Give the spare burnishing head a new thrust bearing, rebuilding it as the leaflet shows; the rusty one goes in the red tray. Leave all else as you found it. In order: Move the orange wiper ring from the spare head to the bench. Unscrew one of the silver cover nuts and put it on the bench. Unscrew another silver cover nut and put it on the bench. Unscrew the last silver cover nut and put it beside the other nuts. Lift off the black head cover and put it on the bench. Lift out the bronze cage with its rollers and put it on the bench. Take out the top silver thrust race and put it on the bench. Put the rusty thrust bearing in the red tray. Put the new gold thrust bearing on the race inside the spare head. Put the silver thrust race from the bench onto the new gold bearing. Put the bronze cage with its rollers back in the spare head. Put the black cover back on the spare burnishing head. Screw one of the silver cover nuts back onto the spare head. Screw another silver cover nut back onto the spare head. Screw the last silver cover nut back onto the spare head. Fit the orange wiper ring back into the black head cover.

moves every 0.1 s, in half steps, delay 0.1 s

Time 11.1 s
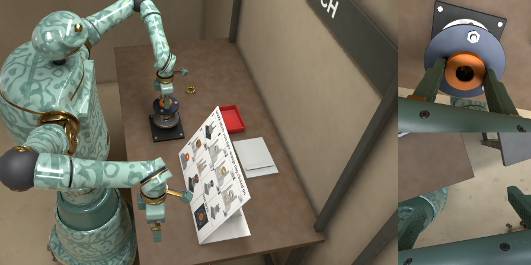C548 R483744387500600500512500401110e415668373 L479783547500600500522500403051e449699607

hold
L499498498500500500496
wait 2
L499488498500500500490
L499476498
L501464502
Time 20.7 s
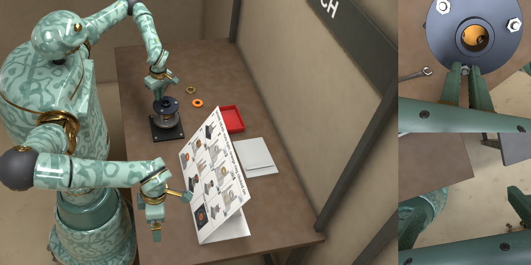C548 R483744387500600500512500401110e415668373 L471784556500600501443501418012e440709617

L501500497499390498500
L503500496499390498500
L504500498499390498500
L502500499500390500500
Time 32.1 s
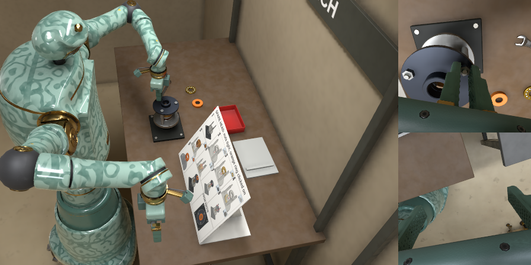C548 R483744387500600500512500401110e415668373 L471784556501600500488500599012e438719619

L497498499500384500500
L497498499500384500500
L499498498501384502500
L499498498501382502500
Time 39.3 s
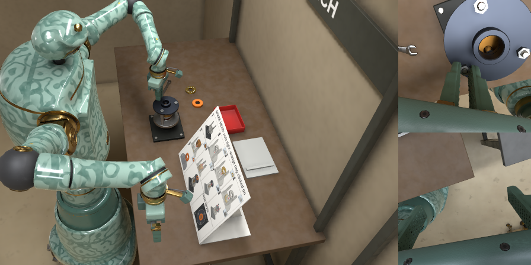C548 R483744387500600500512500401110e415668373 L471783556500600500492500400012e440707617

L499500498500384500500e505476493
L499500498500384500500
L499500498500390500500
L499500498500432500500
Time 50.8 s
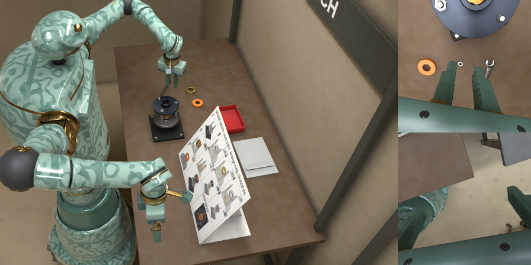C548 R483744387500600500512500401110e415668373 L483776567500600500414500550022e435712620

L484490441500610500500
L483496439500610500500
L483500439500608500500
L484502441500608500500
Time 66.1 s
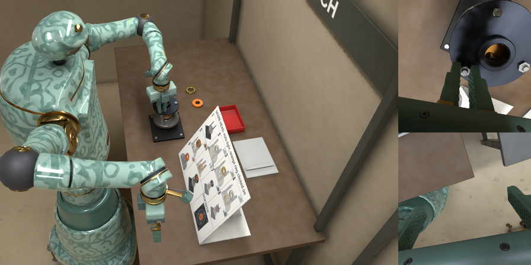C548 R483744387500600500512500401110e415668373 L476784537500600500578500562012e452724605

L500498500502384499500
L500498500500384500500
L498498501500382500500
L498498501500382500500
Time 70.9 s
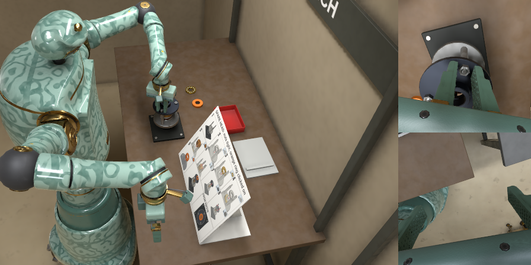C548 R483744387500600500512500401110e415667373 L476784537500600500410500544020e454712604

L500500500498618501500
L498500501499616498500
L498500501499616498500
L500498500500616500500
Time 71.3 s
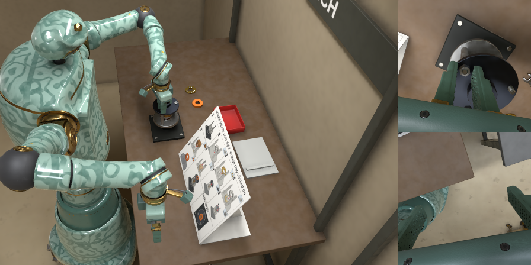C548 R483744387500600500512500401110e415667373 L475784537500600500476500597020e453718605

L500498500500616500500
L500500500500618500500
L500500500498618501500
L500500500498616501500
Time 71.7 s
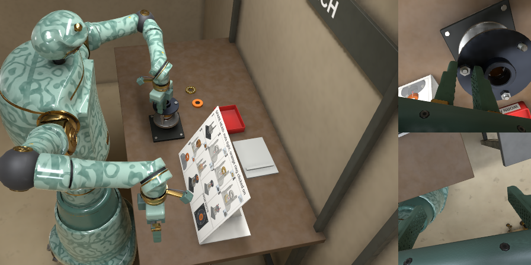C548 R483744387500600500512500401110e415667373 L476784537500600500560500580020e453723605

L498500501499616498500
L498500501499598498489
L500500500500554500500
hold
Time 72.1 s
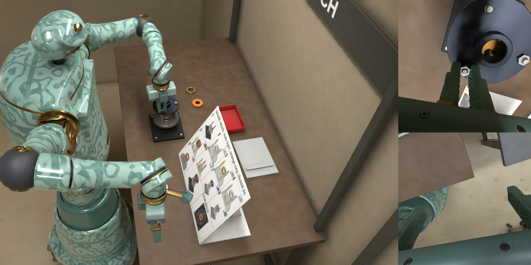C548 R483744387500600500512500401110e415667373 L476784537500600500596500526012e452728605

hold
L500498500500482500497
L500498500500438500497
L500498500500400500497
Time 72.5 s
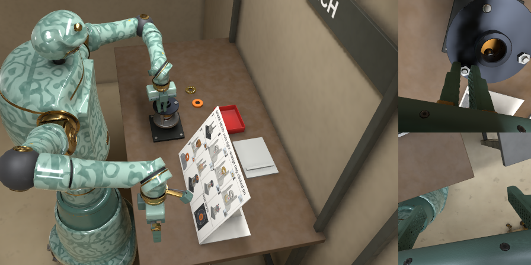C548 R483744387500600500512500401110e415667373 L476784537500600500590500544012e452726605

L500498500500384500505
L500498500502382499500
L500498500502382499500
L500498500500384500500
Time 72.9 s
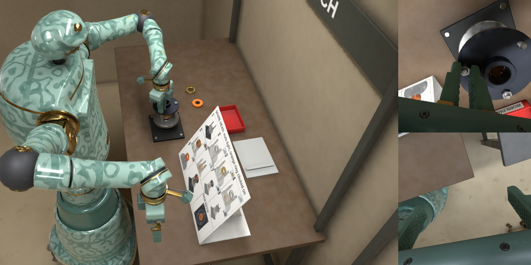C548 R483744387500600500512500401110e415667373 L476784537500600500523500597012e453721605

L500498500500384500500
L500498500502384499500
L500498500502384499500
L500498500500382500500
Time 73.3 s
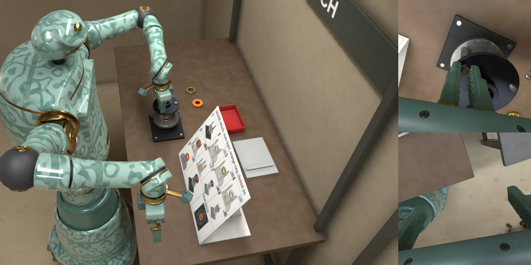C548 R483744387500600500512500401110e415667373 L476783537500600500441500581012e454715604

L500498500500382500500
L500498500500384500500
L500500500500384500500
L500500500500384500500
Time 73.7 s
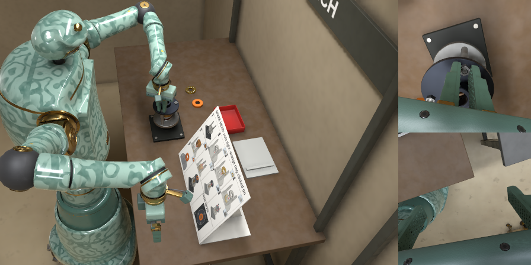C548 R483744387500600500512500401110e415667373 L476783537501600500400501507012e454710604

L500500500501384502500
L500500500501382502500
L500500500502382499500
L500500500502384499500
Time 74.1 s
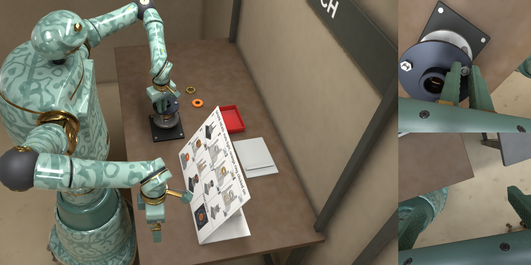C548 R483744387500600500512500401110e415667373 L476783537500600500431500428012e455704602

L500498500500384500500
L498498501500382500500
L498498501500382500500
L500498500502384499500
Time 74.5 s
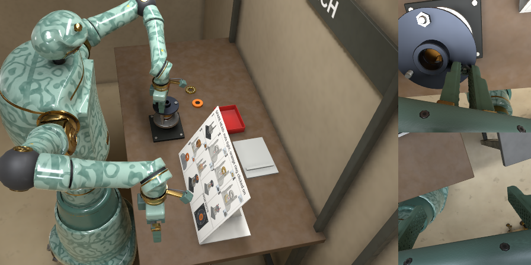C548 R483744387500600500512500401110e415667373 L476783537500600500511500401012e455698599

L500498500502384499500
L500498500500402500500
L500500500500446500500
hold
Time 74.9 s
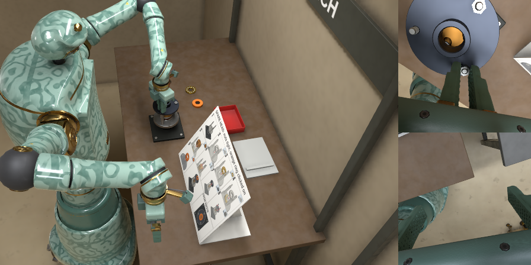C548 R483744387500600500512500401110e415667373 L476783537500600500570500429012e455693597

hold
L498500501500500500500
hold
L498500501500500500514
L500500500500500500508
hold
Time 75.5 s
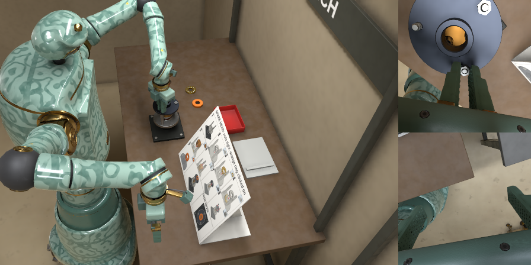C548 R483744387500600500512500401110e415667373 L475783537500600500571500429026e455693597

hold
L498498501500518500500e498508505
L498498501500564500500
L500500500500600500500
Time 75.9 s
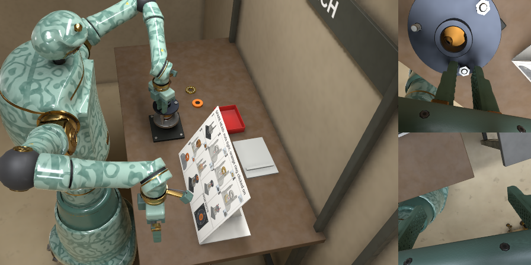C548 R483744387500600500512500401110e415668373 L475783537500600500562500422020e455695598

L500500500500614500500
L500500500500618500500
L498500501500618500500
L498500501498616501500
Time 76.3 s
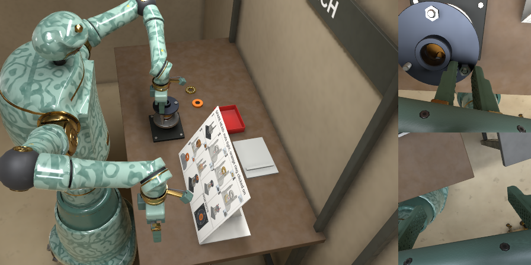C548 R483744387500600500512500401110e415668373 L476783537500600500482500402020e455701601

L500500500498616501500
L500500500500616500500
L499500498500618500500
L499500498500618500500
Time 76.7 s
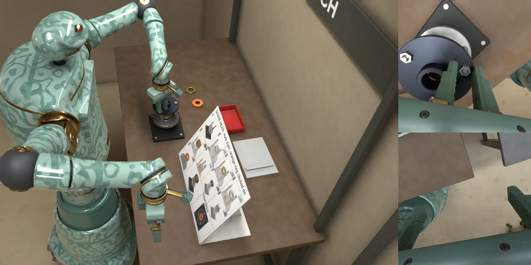C548 R483744387500600500512500401110e415668373 L476783537500600500413500450020e455707603

L500500500500616500500
L498500501500616500500
L498500501500616500500
L500500500498616501500
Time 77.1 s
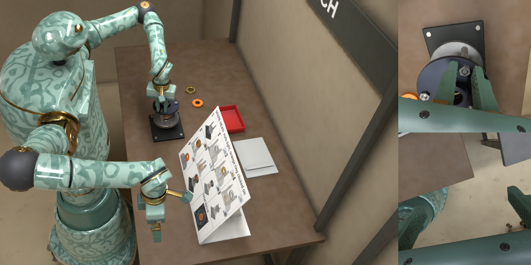C548 R483744387500600500512500401110e415668373 L475783537500600500406500534020e454713604

L500500500498616501500
L500500500499618498500
L500500500499618498500
L498500501500616500500
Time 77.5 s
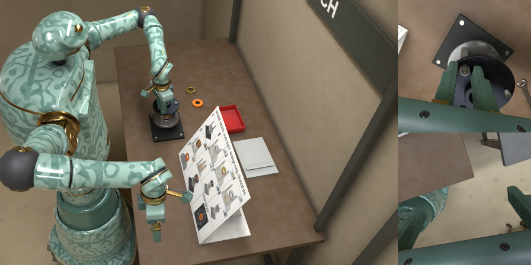C548 R483744387500600500512500401110e415668373 L476784537500600500466500594020e453718605

L498500501500616500500
L500500500498616501500
L500498500498616501500
L500498500500618500500
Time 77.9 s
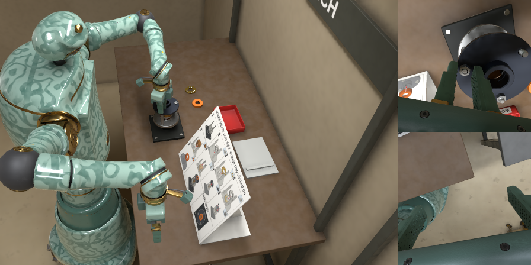C548 R483744387500600500512500401110e415668373 L476784537500600500550500587020e453724605

L499500498499618498500
L499500498499598498489
L498500501500554500500
hold
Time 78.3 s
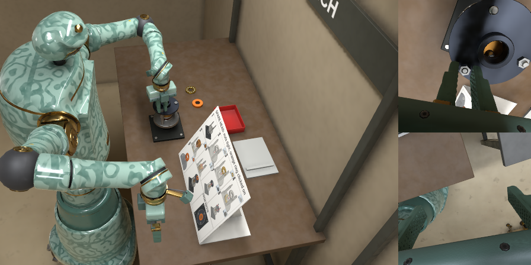C548 R483744387500600500512500401110e415668373 L476784537501600500596499528012e452728605

hold
L500500500500482500497
L500500500500440500497
L498500501500404500497
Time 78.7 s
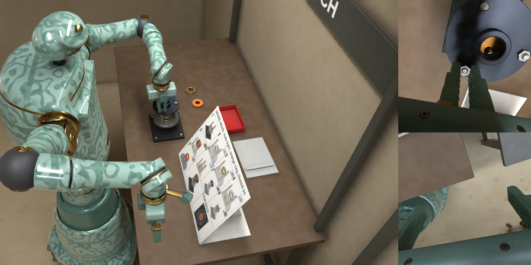C548 R483744387500600500512500401110e415668373 L476783537500600500593500536012e452727605

L498500501500390500505
L498500501500390500500
L498500501501390502500
L498500501501390502500
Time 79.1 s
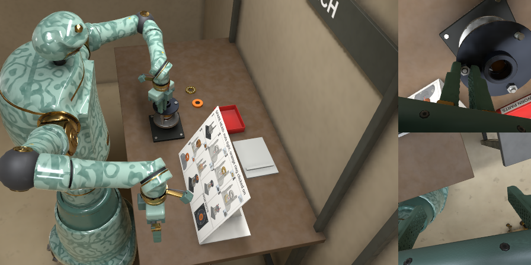C548 R483744387500600500512500401110e415668373 L476783537501600500539500592012e453722605

L498500501502390499500
L497500499502390499500
L497500499501390502500
L497500499501388502500
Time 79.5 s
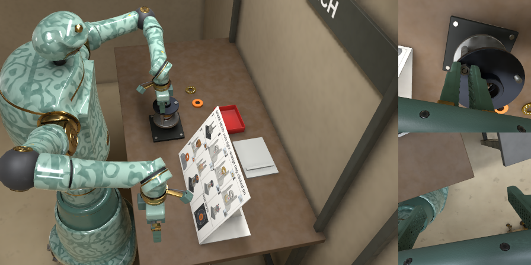C548 R483744387500600500512500401110e415668373 L476783537501600500459500591012e454716605

L497500499500388500500
L497500499500390500500
L499500498500390500500
L499500498500390500500
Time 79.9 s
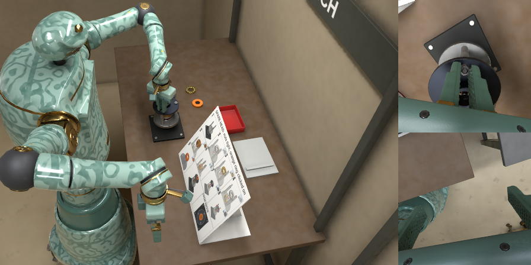C548 R483744387500600500512500401110e415668373 L476783537500600500405500531012e454711604

L499500498500390500500
L499500498500390500500
L499500498500390500500
L499500498500388500500
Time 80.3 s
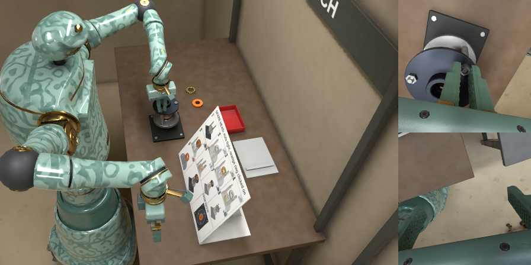C548 R483744387500600500512500401110e415668373 L475783537500600500413500452012e455705602

L499500498500388500500
L499500498500390500500
L500500500500390500500
L500500500500390500500
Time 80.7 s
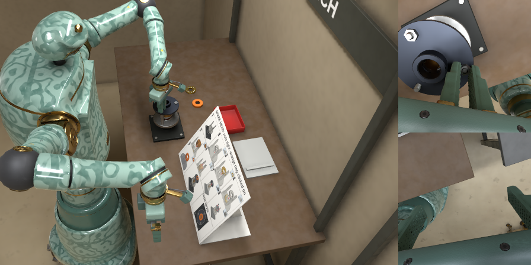C548 R483744387500600500512500401110e415668373 L475783537500600500477500403012e455700600

L500500500500390500500
L500498500502402499500e502482490
L500498500502430499500
L500496500500462500500
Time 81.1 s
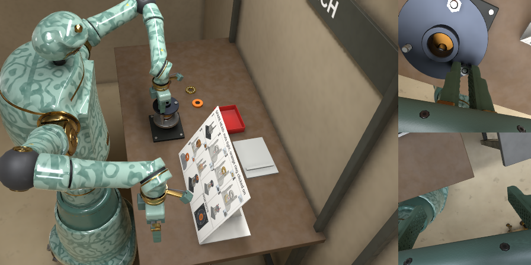C548 R483744387500600500512500401110e415668373 L475783537500600500549500413012e455696598

L500496500500484500500
hold
hold
L500486500
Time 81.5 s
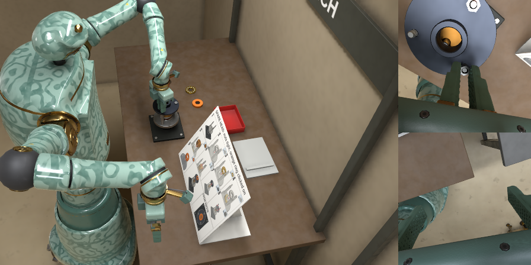C548 R483744387500600500512500401110e415668373 L475783537500600500559500419012e455695598

L499472503
L495462509500502500500
L490462521500504500500
L480474546500508500500
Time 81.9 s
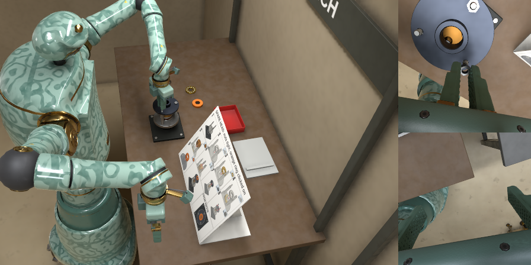C548 R483744387500600500512500401110e415668373 L475777538500600500558500419012e452691601

L471490572500514500500
L463498592500518500500
L458502599501520502500
L459522594501520502500e409560578
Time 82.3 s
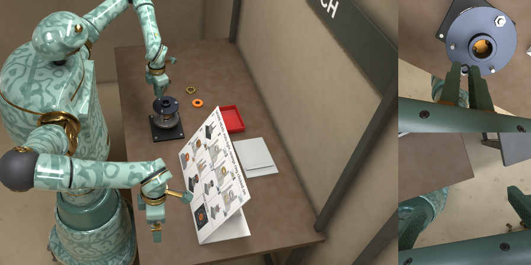C548 R483744387500600500512500401110e415668373 L469774554501600499549499413012e435694617

L464548585501520502500e417578566
L471576572502520499500e435578545
L477594558502520499500e453570526
L480600550502522499500e462560519
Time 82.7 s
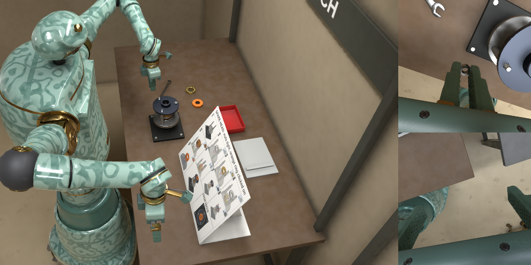C548 R483744387500600500512500401110e415668373 L462787571500600499536499407012e421711628

L480600546500520500500e468556512
L483600538500516500500
L488596526499510498500
L495580512501506497500
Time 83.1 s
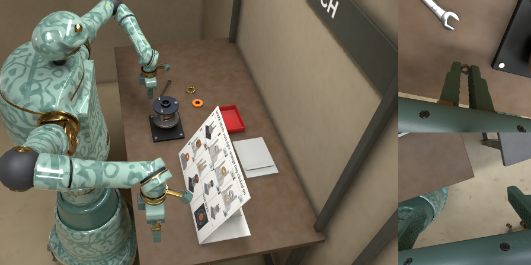C548 R483744387500600500512500401110e415668373 L458808580499600500523500403012e417721629

L499558503
L500536500
L500524500
L500512500
